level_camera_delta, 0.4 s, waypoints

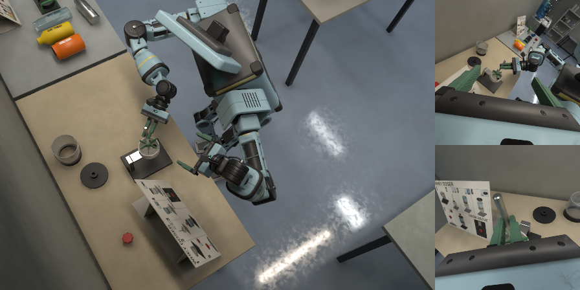R -151 1575 745, -36 42 -83, -92 0 40, 11. L 28 1329 582, -70 45 56, 53 -22 82, 110. Base. Camera 1836, 8 91 41, 100 -9 0

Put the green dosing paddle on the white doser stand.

R501505500500500500489 L500500500
